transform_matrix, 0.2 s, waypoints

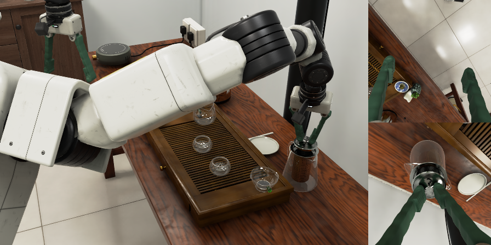R 635 -668 162, 26 0 -97, 0 100 0, 16. L 431 -45 337, 0 0 -100, 0 100 0, 124. Camera -417 -768 830, 78 35 -52, 40 -91 -1
right matrix: -0.965 -0.001 0.261 0.635 -0.001 1.000 -0.001 -0.668 -0.261 -0.001 -0.965 0.162; gripper: 0.016
left matrix: -1.000 -0.003 0.002 0.431 -0.003 1.000 -0.002 -0.045 -0.002 -0.002 -1.000 0.337; gripper: 0.124

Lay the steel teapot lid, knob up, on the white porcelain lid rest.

right matrix: -0.966 -0.001 0.259 0.634 -0.001 1.000 -0.001 -0.668 -0.259 -0.001 -0.966 0.172; gripper: 0.010
